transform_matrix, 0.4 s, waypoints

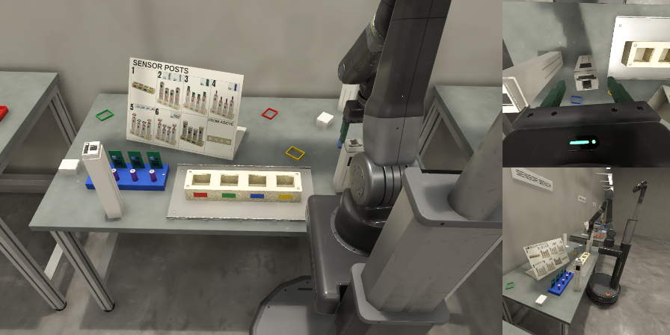R 341 -26 229, 0 1 -100, -11 99 1, 81. Base. Camera -469 282 926, 70 0 -72, 2 -100 2
matrix: -0.994 -0.110 -0.002 0.341 -0.110 0.994 0.009 -0.026 0.001 0.009 -1.000 0.229; gripper: 0.081
base: 0.000 0.000 0.000

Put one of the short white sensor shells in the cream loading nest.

matrix: -0.993 -0.119 0.003 0.347 -0.119 0.993 0.002 -0.039 -0.003 0.002 -1.000 0.224
